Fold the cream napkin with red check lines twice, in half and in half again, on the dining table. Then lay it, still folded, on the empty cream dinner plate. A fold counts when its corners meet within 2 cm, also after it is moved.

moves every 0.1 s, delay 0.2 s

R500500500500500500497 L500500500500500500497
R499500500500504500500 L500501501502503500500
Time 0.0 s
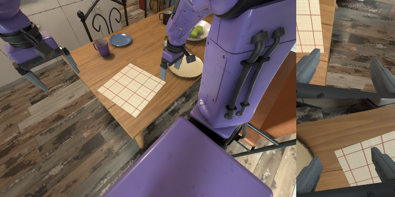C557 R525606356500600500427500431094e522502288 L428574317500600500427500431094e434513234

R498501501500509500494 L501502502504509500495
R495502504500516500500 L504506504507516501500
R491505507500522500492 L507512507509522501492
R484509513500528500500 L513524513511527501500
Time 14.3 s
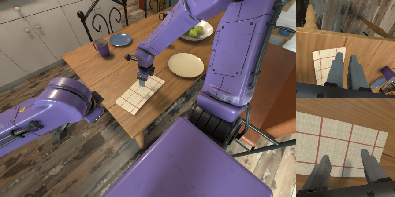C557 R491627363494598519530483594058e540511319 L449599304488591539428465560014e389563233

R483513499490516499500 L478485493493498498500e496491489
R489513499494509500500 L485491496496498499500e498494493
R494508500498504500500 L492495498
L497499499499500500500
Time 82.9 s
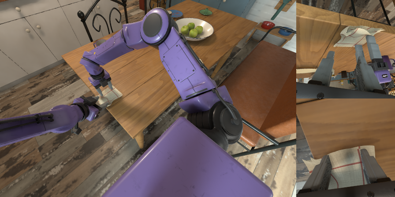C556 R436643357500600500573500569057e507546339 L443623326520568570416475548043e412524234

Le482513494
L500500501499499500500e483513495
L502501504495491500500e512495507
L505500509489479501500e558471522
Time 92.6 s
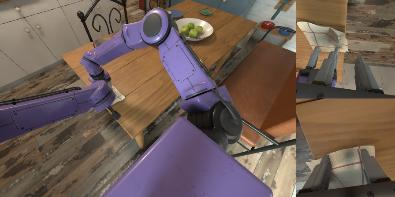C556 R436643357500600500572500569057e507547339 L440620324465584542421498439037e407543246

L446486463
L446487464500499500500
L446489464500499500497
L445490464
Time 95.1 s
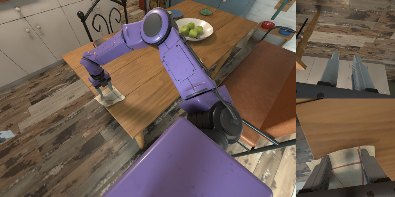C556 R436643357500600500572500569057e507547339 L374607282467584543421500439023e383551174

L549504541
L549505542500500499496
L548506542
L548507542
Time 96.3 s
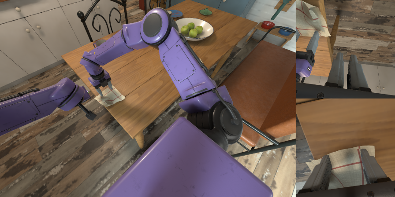C556 R436643357500600500573500569057e507547339 L424615324466584543421500439012e396541233

L533529534
L526532528
L516531519
L508529512
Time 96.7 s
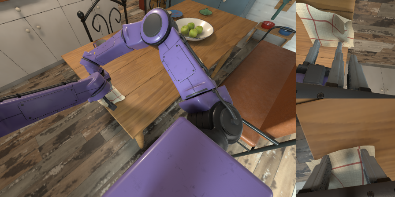C557 R436643357500600500572500569057e507547339 L438624337466584543421500439012e408548249

L502526505
L501523501
L502519497
L503516495
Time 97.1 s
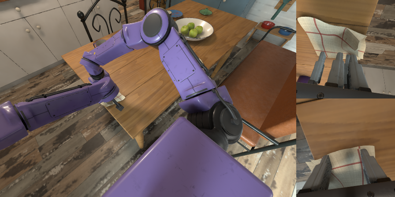C556 R436643357500600500573500569057e507547339 L442634341467584543421500439012e413554255

L504513493
L505511491
L505508490
L505505490
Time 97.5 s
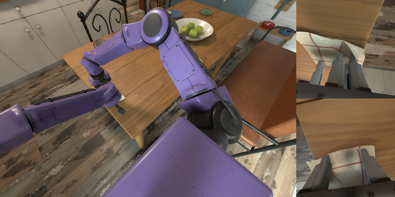C556 R436643357500600500572500569057e507547339 L443639339467584543421500439012e414557256

L506503490
L506502490
L506502490
L505502491e497500498
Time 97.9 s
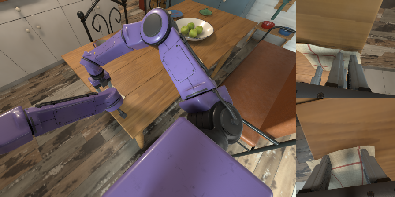C556 R436643357500600500572500569057e507547339 L445641335467584543421500439012e413557256

L505502491500500500497
L505502491
L505501491500500500503
L505501492
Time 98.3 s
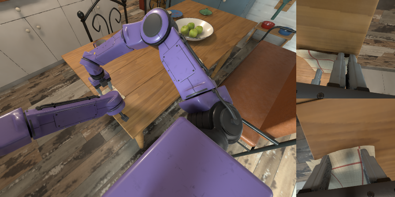C556 R436643357500600500573500569057e507547339 L447642331467584544421500439009e413556255

L505501493
L504501494
L503501496
hold
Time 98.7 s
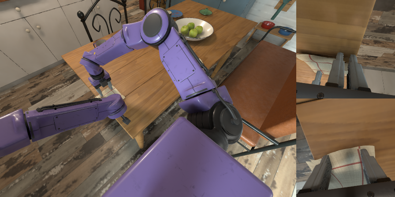C556 R436643357500600500572500569057e507547339 L449642328467584544421500439012e413556255

hold
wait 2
L498490501499500500528
L495480502499500500540
L492472503500500500540
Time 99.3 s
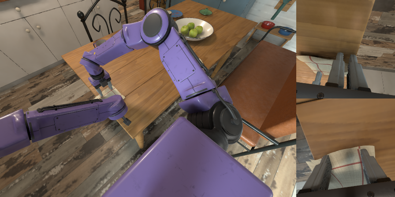C556 R436643357500600500573500569057e507546339 L449642327467584544421500439012e413555255

L491473503500500500510
L494482502
L496491501
L499498501
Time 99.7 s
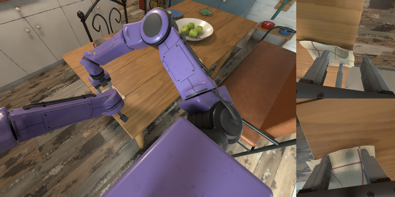C556 R436643357500600500573500569057e507547339 L447633328467584543421500439059e411551253

hold
hold
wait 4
L490492491500500500496
R500504500 L480483481500500500490
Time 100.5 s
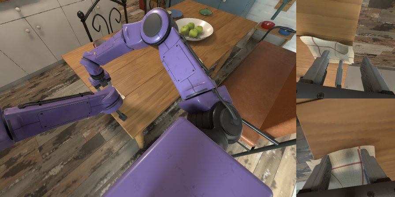C556 R436643357500600500573500569057e507546339 L447631328466584543421500439059e411549252

R500501500 L468475471
R501497500 L462474467500500499495
R502493499 L456474466e464484451
R504488497 L454476466499500500496e466488448
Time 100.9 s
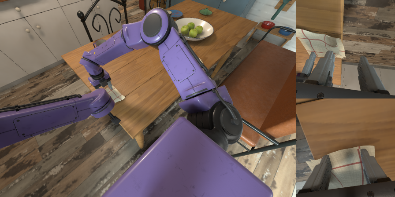C557 R436643356500600500573500569057e507546339 L440625321467584544421500439044e405545246

R508486491e508485497 L452478466
R513487486 L450481467499500500495
R519490481 L449483468500500500500
R523494477 L448485468500500500496
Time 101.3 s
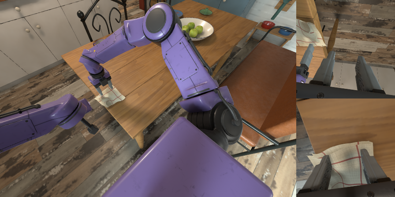C557 R438639355500600500573500569057e509544338 L424617310467584543420500439035e394540228

R523501476 L448487468
R521507478 L448488469
R516512483 L447489469
R512514488 L447491469
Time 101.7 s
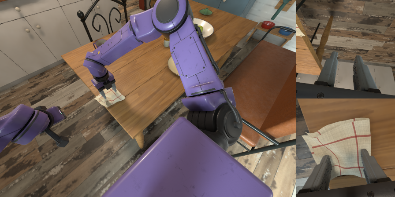C557 R445638347500600500573500569057e515537338 L405612299468584544420501440031e386540207

R507513493 L447493469
R504510496 L447494469e498520451
R502507497 L448495469
L449496469
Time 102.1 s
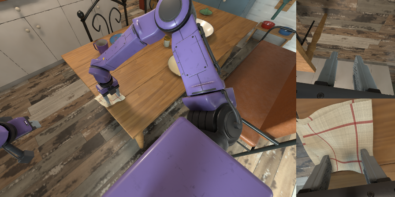C557 R449642343500600500573500569057e517537338 L387609288468584544420501440031e383543187

R501503499500497500500 L455498472
R500503501500493500500 L463499477
R499503502500489500500 L477500486
R498503504500486500500 L489500494
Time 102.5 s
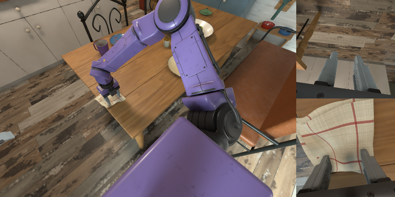C556 R450643343500600500572500570057e516537339 L370608278468584544420501440031e384551172

R498503505500483499500 L497500499
R497503505500481499500
R497503505500481500500
R497503505500480500500
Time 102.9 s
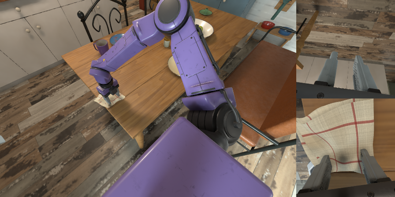C557 R449643344500600500559500581057e516538339 L365607275467584544420500440031e384554168

R497503505500480500500
R496503506500480500500
R495503506500481500500
R495503506500481499500e495504500
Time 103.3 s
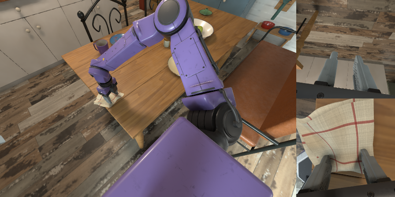C556 R448643345500600500538500592057e516540340 L366608275467584543420500440031e384554168

R495503506500480499500e495503499
R495503506500480500500
R495503505500480500500
R495503505500481500500
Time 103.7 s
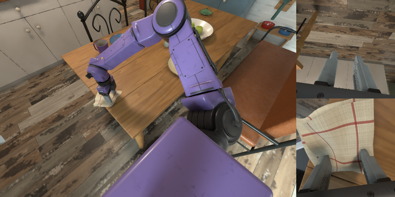C556 R446643347500600500516500599057e515541340 L366607275467584543420500439031e384554168

R495503505500481500500
R495503504500483500500
R495503504500485500500
R496503503500488500500
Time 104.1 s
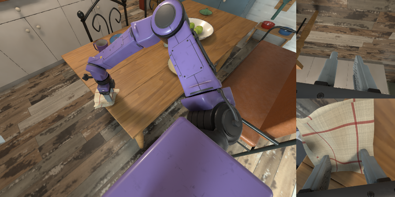C557 R444643348500600500493500600057e514542341 L366607275467584543420500439031e384554168

R498503503500492500500
R499503502
hold
hold
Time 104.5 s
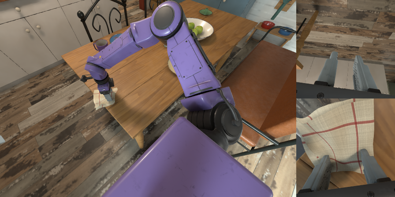C556 R443643349500600500481500598057e514544341 L366607275467584543420500439031e384554168

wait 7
R500497501
R500490500501500500500
R498482498505502500500
R496476495511504499497
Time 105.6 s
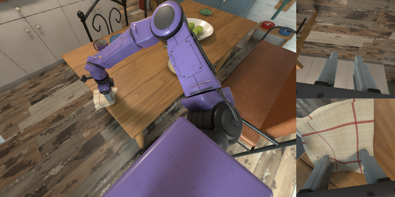C557 R443643349500600500480500598057e514544341 L366607275467584543420500439031e384554168

R494476491516507498500
R493478489519508498500
R491482486520509498500
R490485484520508499500
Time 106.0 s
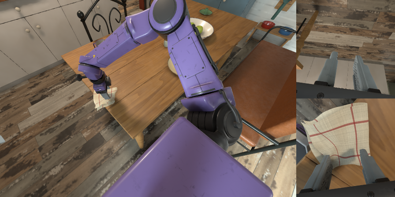C557 R442635347501599513486487598054e513537337 L366607275467584543420500439031e384554168

R489487481520508499500e467480459
R488489479520508499500e465485456
R487492478520509498500e463491454
R486494477520509498497e463499455
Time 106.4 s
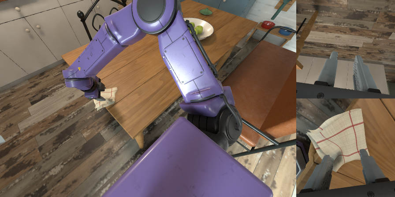C557 R438630341506593536495464593054e504529325 L366607275467584543420500439031e384554168

R486497478520509498500e463506455
R486499478519508498500e467513463
R491501484514505499500e480517489
Re494519517
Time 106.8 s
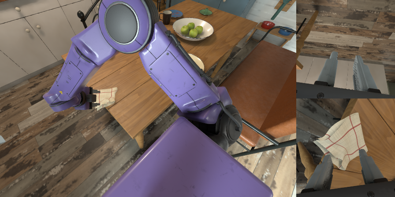C557 R433628334513581556503443582051e491527309 L366608275467584543420500439031e384554168

Re505520535
Re508524540
Re509526538
Re508529535
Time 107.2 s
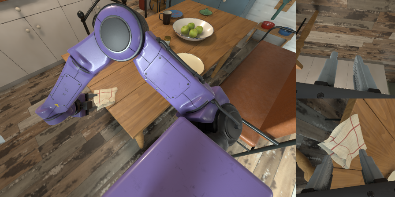C557 R432628330516576563505435576051e486533310 L366607275467584543420500439031e384554168

R497501497504502499500e499526519
R493503491510505499500
R490506485516507499500
R488509481520508498500
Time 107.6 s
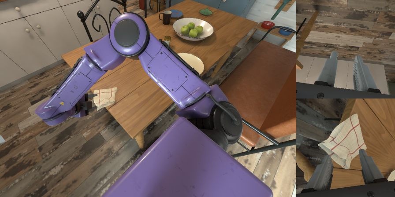C557 R431628330517574565506434575051e489543322 L366607275467584543420500439031e384554167

R490508484517507499500e471521465
R494505491e485522488
R499502497504501500500e498522510
Re504523520
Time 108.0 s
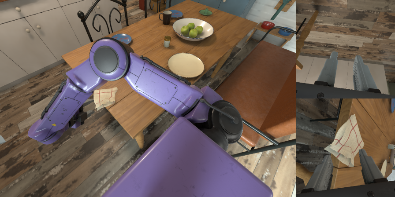C556 R428631325524559577511420559051e478549311 L366608275467584543420500439031e385554168

Re505524520
R500501500501500500497e505523517
R498505497506503500500e495522499
R496511495512505499500
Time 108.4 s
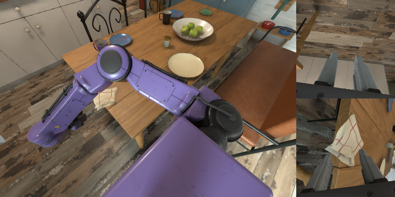C557 R427631324525558578511419557051e478557315 L366607275467584543420500440031e384554168

R494517492517507498500
R494519494518507498500
R497523498514506499500
R500527502508503500500
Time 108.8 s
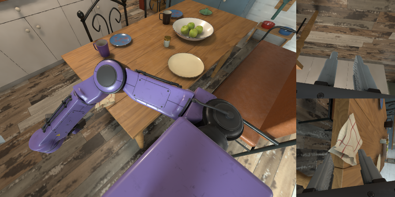C557 R426635322531546583512411544048e474565311 L366607275467584543420500439031e384554168

R501523504503501501497
R501513503501500501497
R500504501500499500497
hold
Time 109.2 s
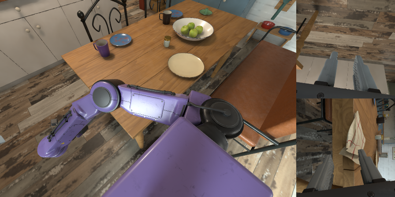C557 R426644323534537586514407535045e470574302 L366607275467584543420500439031e384554167

L500500500
hold
hold
R499501505500500500511
R499502510
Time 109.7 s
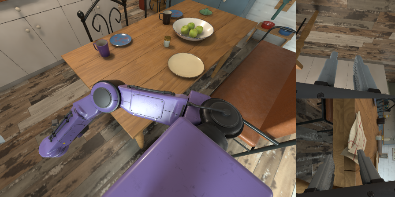C557 R426644323534537586513407535045e470575302 L366608275467584543420500439031e384554168

R501502516
R504501520
R507499522
R508498521500500501488
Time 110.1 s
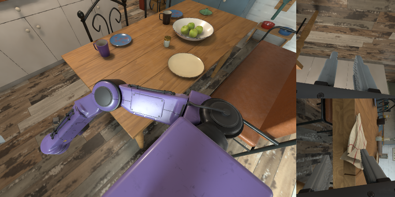C557 R426645327534537586513407535056e471576303 L366608275467584543420500439031e384554168

R507497518
R506496515500500500479
R504496511
R503497508
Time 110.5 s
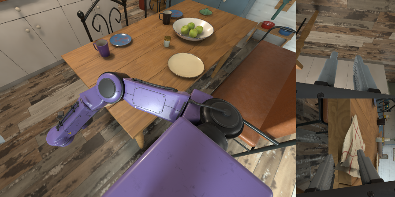C557 R428644334534538586514407535031e473574309 L366608275467584543420500440031e384554168

R502499504
hold
hold
R500500500500500500472
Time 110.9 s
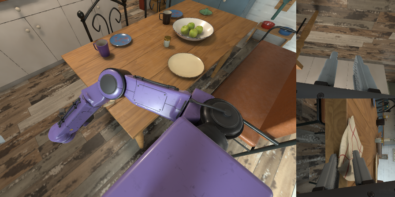C557 R429643336534537586514407535028e474573311 L366608275467584543420500439031e384554168

hold
hold
hold
hold
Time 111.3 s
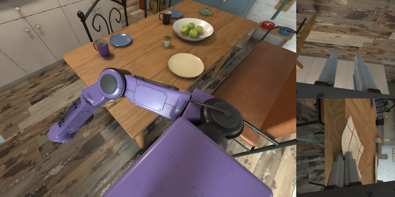C557 R429643337534537587514407534004e474573312 L365607275467584543420500439031e384554168

hold
hold
R501496500498500501500
R501489501497500501500
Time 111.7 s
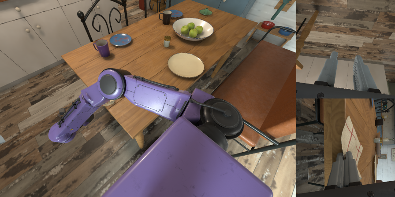C557 R429643337534536587513407534004e474573311 L365608275467584543420500439031e384554168

R502481503494500502500
R504475505491499503500
R506467508488498504500
R509462511486498504500
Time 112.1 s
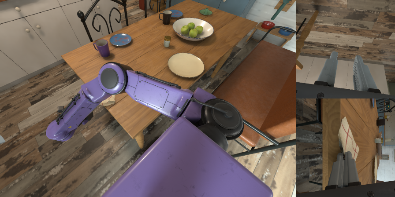C557 R430638337533540585515409538002e475569313 L366608275467584543420500439031e385554168

R511458514485498504500
R513458517484497505500
R514459519484497505500e545476536
R516460521484497505500
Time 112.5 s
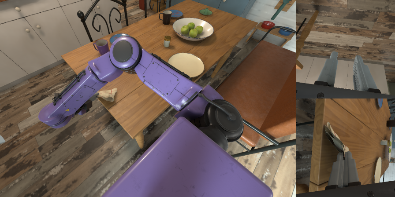C557 R433625341528556578518417553002e485557325 L366608275467584543420500440031e384554168

R518462522484498505500
R520463523484498505500
R522465523484497505500
R523467523484497505500
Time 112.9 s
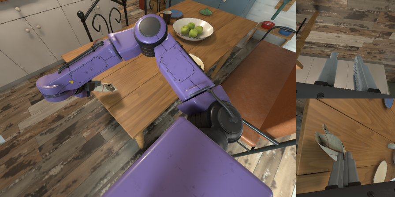C557 R438611348521572566521430569002e501549336 L366608275467584543420500440031e384554168

R524471522485497504500
R523476520488498503500
R516485513493499502500
R508493506
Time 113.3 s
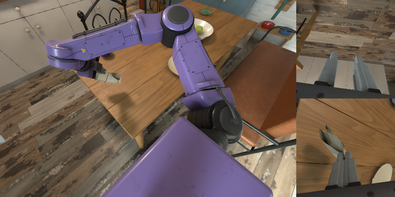C557 R446600356514584552522446581002e519546344 L365608275467584543420500440031e384554168

R502498501499500500500
hold
hold
hold
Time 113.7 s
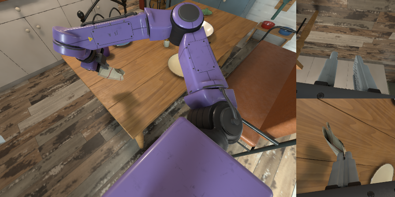C557 R449597358512587549522450584002e525546345 L366608275467584543420500439031e384554168

hold
hold
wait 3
R509500507
R519500514501499500500
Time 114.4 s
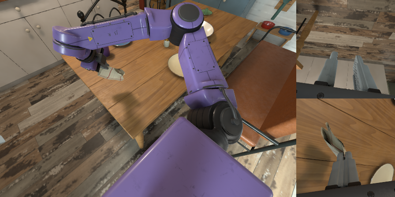C557 R449597358513587548522450584002e525546345 L366608275467584543420500439031e384554168

R531500522
R538500527502498500500
R545501532502498499500
R549501534502498499500e551513503
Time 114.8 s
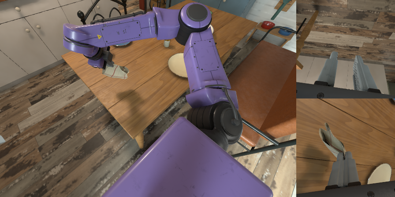C557 R456597363512586549521449584002e531546346 L366608275467584543420500440031e384554168

R551501535502498499500e554515500
R552501536
R553502536502498499500
R554503535502498499500
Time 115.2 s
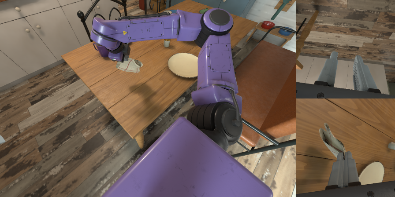C557 R473598375511585552518447583002e549550347 L366608275467584543420500440031e384554168

R553502534502498499500
R553502534502498499500
R553503534502499499500
R554504534503498499500
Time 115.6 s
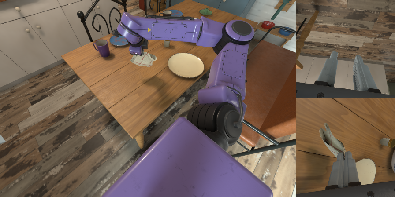C557 R492599387510584554516445582002e567556344 L365608275467584543420500440031e384554168

R554504534
R554505533503498500500
R554505532
R554505532502498499500
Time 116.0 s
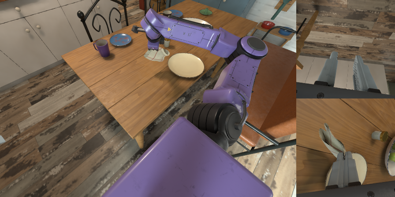C557 R511600399509582556514443581002e581565338 L365608275467584543420500440031e384554168

R554505532502498499500
R554506532503498499500
R555508531503498499500
R554508530503498499500
